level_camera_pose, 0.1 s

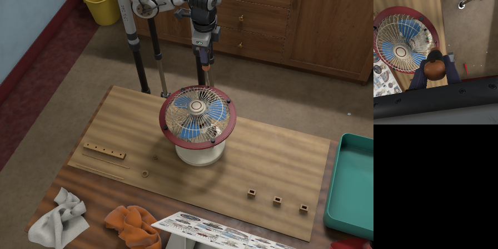R -16 923 886, -1 100 1, 29 0 96, 31. Base. Camera 1297, -7 83 56, 100 8 0
R496731472499600501529500596031 B500500500

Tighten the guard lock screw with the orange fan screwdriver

R496731472501600500566500575000
